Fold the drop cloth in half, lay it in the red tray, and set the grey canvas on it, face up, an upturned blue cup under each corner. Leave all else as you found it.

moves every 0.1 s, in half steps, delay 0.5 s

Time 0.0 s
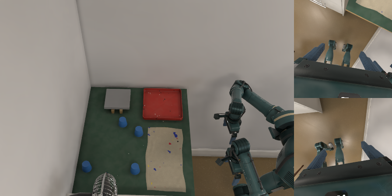C548 R613869516499600500487500599110e635847580 L600846446500600499487501599110e627824383

hold
R500498500 L500498500
R500490500e500490500 L500490500e500490500
R500478500e500478500 L500478500e500478500
R500468500e500466500 L500468500e500466500
R500460500e500460500 L500460500e500460500
R500452500e497456499 L500452500e501456502
R500450500e497456497 L501450502e502454504
R500454500e497460499 L501454502e501458502
R500460500e500460500 L500460500e500460500
R500464500e500462500 L499464498e499462498
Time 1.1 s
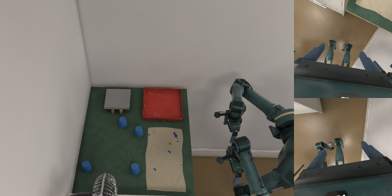C548 R613865516499600500487500599110e635843579 L600842446500600499487501599110e627820383

R500460500e500460500 L499460498e499460498
R500458500e500456500 L500458500e500458500
R500460500e500458500 L500460500e500460500
R500460500e500460500 L500458500e500460500
R500460500e500458500 L500460500e500458500
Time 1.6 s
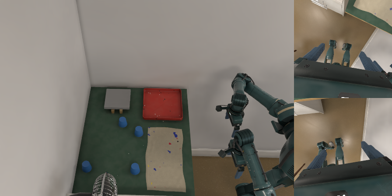C548 R613852516499600500487500599110e635832579 L600830446500600499487501599110e627808384

R500458500e500458500 L500460500e500458500
R500458500e500458500 L500458500e500458500
R500456500e500458500 L500456500e500458500
R500460500e500460500 L500460500e500460500
R500462500e500462500 L500462500e500462500
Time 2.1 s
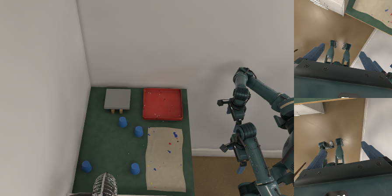C548 R613841516499600500487500599110e635821579 L600819446500600499487501599110e627797384

R500464500e500462500 L500462500e500462500
R500460500e500460500 L500460500e500460500
R500460500e500460500 L500460500e500460500
R500462500e500462500 L500462500e500462500
R500464500e500464500 L500466500e500464500
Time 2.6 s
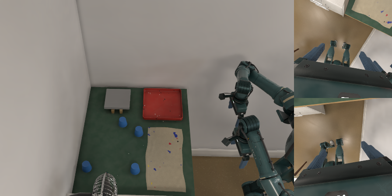C548 R613830516499600500487500599110e635809579 L600807446500600499487501599110e627786384

R500468500e501464502 L500468500e499466498
R500474500e503464503 L500474500e498468496
R500484500 L500484500
hold
hold
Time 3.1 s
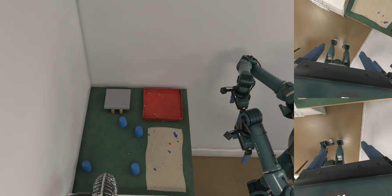C548 R613820516499600500487500599110e635799579 L600797446500600499487501599110e627775384

hold
hold
hold
hold
R500500496497500499500
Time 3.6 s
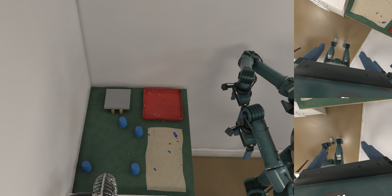C548 R613814516500600500487500599110e635793580 L600792446500600499487501599110e627769383

R500504489495502498500
R499506481492504497500
R497508471487506494500
R495510461482508492500e493504492
R495512450478510489500
R494512442475512486500
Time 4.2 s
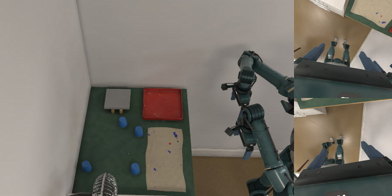C548 R613814515500600499487501599110e635793579 L600791446500600499487501599110e627769383

R493512436470516484500e492512490
R492512428466520481500
R489510420465524477500
R485506415462526475500e488522486
R481500411460530471500
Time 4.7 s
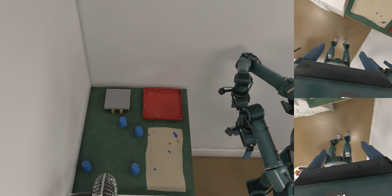C548 R612817506506598484495517599110e633795578 L600791446500600499487501599110e627770384

R476498408459534467500e490526485
R471496406457538463500
R461494408457542459500e491532482 L500500500
R449492413456548455500
R437492418456550451500e494538479
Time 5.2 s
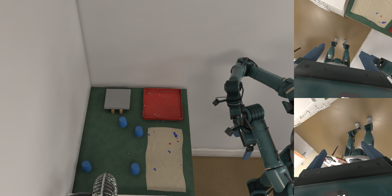C548 R609819485519585451521545587110e630800574 L600792446500600499487501599110e627769383

R427494426457552446500
R418500436458554444500e495540476
R411504445457556442500
R405504458456558440500
R404504470455558436500e502542473
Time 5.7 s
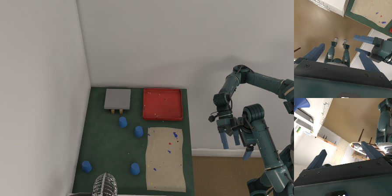C548 R599818461519552416568555549110e627808569 L600791446500600499487501599110e627769383

R403506483451558433500
R403510494449556432500
R409512504448556430500
R414516516444554426500
R422522527444552426500
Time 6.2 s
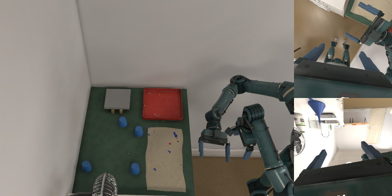C548 R576818446488512401598515490110e625820561 L600791446500600499487501599110e627769383

R429532537441552424500
R436538545441552423500
R446546554439554423500
R458550560440554425500e506526472
R468556565440552425500
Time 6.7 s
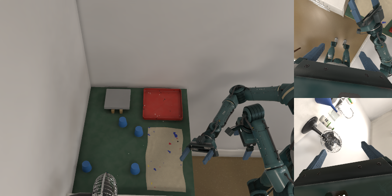C548 R552822446441491420568442456110e626830553 L600791446500600499487501599110e627769383

R478554567438552428500e503514480
R489556569439554430500
R498550565441554435500e500510485
R510548561443552439500
R518540555447550444500e500504489
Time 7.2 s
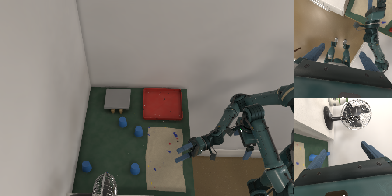C548 R537833460410511458493401488110e628838545 L600791446500600499487501599110e627769383

R526536548452548446500
R528528538459544452500e497500493
R532524530463540457500
R530514527467534462500e498498496
R530512520473530466500
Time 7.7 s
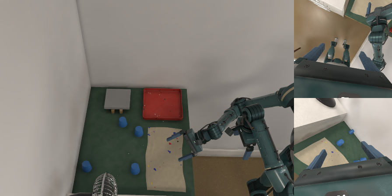C548 R536847477416552484449433554110e628841541 L600791446500600499487501599110e627769383

R526510517477526470500
R524508512481520475500e498500501
R521504509488514481500
R516502507492510486500
R508500503494506491500
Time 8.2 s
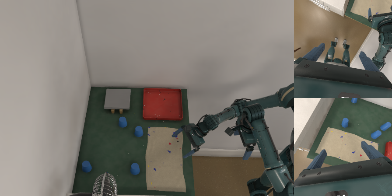C548 R544853486438578488458480588110e629842539 L600791446500600499487501599110e627769383

hold
R500500500
hold
hold
R501500497 L505506496
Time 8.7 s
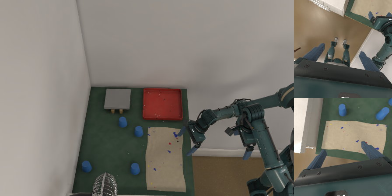C548 R550855489451586485470499595110e628842538 L600791446500600499487501599110e627769383

R504500494502500499496 L511512489499500503496e509494479
R506500489501500497500 L516518481500498504500e516488465
R508500484500500496495 L520524475500498504495e521486457
R511502478502500495500 L528534467500496504500e528486448
R511500474502500495495 L532542461499496507494e536480440
R516500470501500493500 L537546459499496507500e542478440
R520500464503500490494 L537548459497496510495
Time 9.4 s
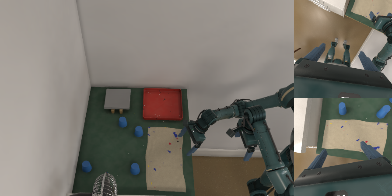C548 R551855488452587486470499595106e628842538 L602793444499600498487501599106e627769381

R521500461503500490500 L534550462497496510500e530508451
R519498458503500492495 L529550465499496507494
R522502454503500492500 L528550467499496507500
R522502454503500492494 L524550473497496508495
R524500452501500493500 L516550481497496510500
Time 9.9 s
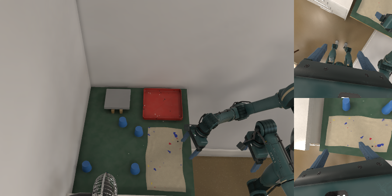C548 R554855482457590487470500595092e626842533 L610804435492600497484502599091e636764367

R523500450501500493497 L509548485499496509496
R524502447501500493500 L508548488499496507500
R525500445501500493496 L508548493499496507497
R527500444503500492500 L504548494499496507500
R529500439503500492496 L504548494499498507496
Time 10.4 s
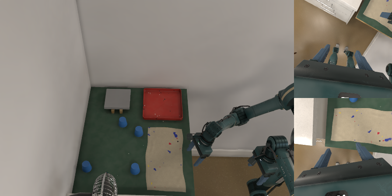C548 R560855470464593489470499595079e624841524 L617817427484599495480502598079e642768356

R529500434501500493500 L503548492497498508500e497514497
R531500432502500495497 L504548494499496507496
R533500428502500495500 L503548497499496507500
R536500423501500493496 L503548497499496507496
R536500419501500493500e498476447 L501548497499498509500
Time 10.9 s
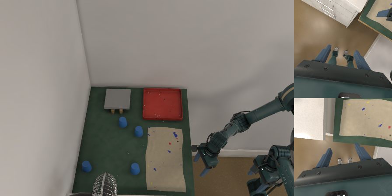C548 R567855455471595492470499595068e623839513 L619830424477597493476502597069e643774353

R535500421501500493497e489462457 L500546496499498509497
R532500424e487456462 L500544496499496507500
R529500428500500496500e491454461 L499538498498496505500
R527502439500498496500e494460464 L500532500498498505500
R525502449500498496497e498466468 L500526500500498504500
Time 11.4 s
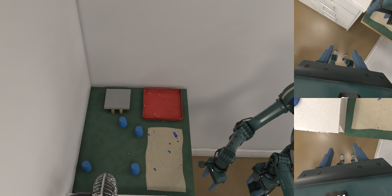C548 R575855435477597493470499595061e624836498 L620843423471595490473502596060e641780353

R518502465500500496507 L500520500
R512500476e500484485 L500512500499500503503
L500506500
L500502500500500500494
R500500500
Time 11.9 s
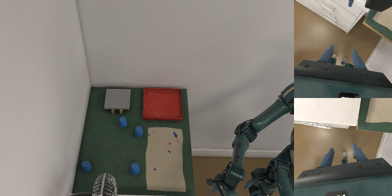C548 R583856417481598495470499595055e621825487 L619854422466593488471502596057e639786354

hold
hold
hold
B502499499
B508495495
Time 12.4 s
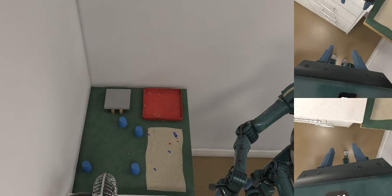C548 R585856413482598495470499595055e621821483 L619856422464593488470501595055e639788355

B516488488
B524482482
B532476477
B539471472
B544467468
B546465466
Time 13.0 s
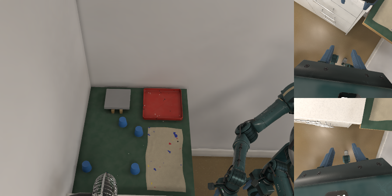C548 R583856414482598495471499596055e620821484 L617856424464593488471501596054e637788355

B548463465
B549462464
B549463464
B547465465
B544467468
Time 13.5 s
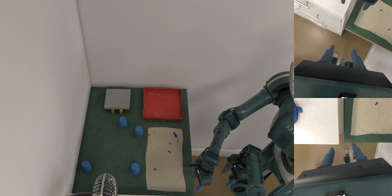C548 R558856440482598497481499598055e603821503 L592856445463593492481501598054e608788373

B538471472
B532476476
B525482481
B517488487
B508494494
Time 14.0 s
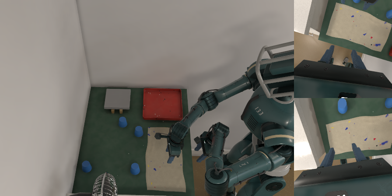C548 R528856476482598499494500600055e582821533 L563856477463593497494501600054e570788404

hold
hold
hold
hold
hold
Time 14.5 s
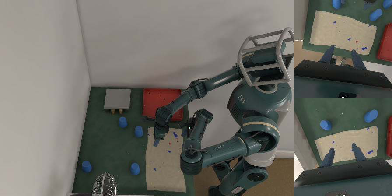C548 R514856498482598500501500600055e571821553 L549856496463593499501501600054e548788425

Re494492507
Re487478516
Re483466522
Re483462522
Re484460519
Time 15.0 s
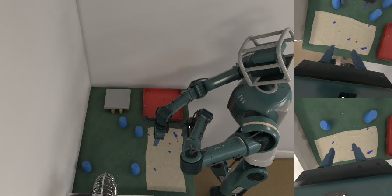C548 R515856498482598501501499600055e571821553 L550856496462593499501501600054e548788426

R500504500e487464516 L500504500
R498512501 L500514500
R496526502e499498503 L498528501
R494546500 L496544502500502500500
R492556501500502500500 L496556502
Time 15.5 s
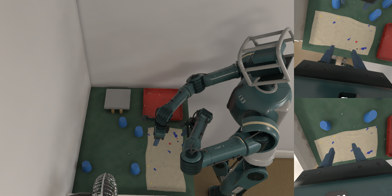C548 R515856498482598501501499600055e567815557 L550856496462593499501501600054e547788426

R492564501 L496564502500502500500
R492566501498502501500 L498566501e499534509
R494568500 L498566501500502500500
R492566501500502500500 L498566501
R492566501 L498566501500502500500
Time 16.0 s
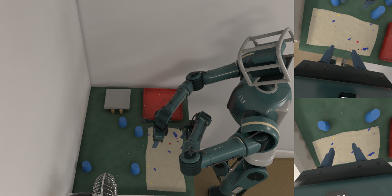C548 R514863498482598501501499600055e566811559 L549863496463593499502501600054e547792426

R492566501500502500500 L498564501
R492564501 L496564502503502501500e504532509
R492558501498502501500 L498560501
R494544500 L498544501500502500500
R496528502500502500500 L500526500
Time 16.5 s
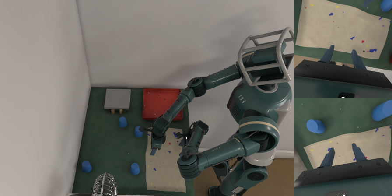C548 R511881498482598501503500600055e569818555 L549881497463593500503502600054e547802429

R498512501 L500512500
hold
hold
hold
hold
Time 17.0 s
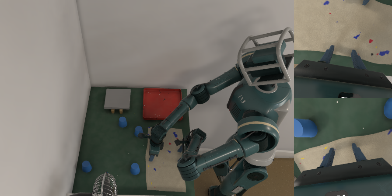C548 R510896499482598501505500600055e573823547 L548896497462593501505501600054e548811431

R500506500e498504501 L499506498e499504498
R500512500e498510501 L499512498e499510498
R498512501 L500512500
hold
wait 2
R498508501500500500493 L500508500500500500494
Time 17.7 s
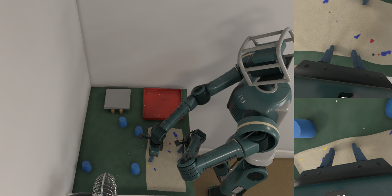C548 R509897499482598501505500600055e574824546 L548897497462593501505501600054e548812431

hold
L499508498499500498500
hold
R500508500500500500494 L499508498499500498493
hold
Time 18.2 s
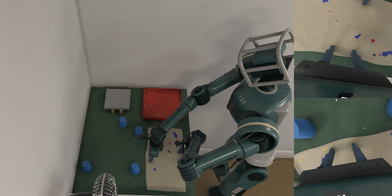C548 R509898499482598501505500600055e573824545 L548898497462592501505501600054e548813431

hold
hold
R500508500500500500494 L499508498500500500494
hold
L501508497499500498500
